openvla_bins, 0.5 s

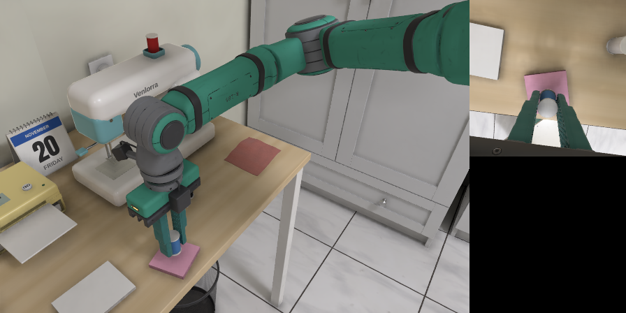R -119 168 729, 0 78 62, 60 -49 63, 27. Camera 634, 1 -78 -62

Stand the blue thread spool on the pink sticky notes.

128 138 136 128 128 128 104
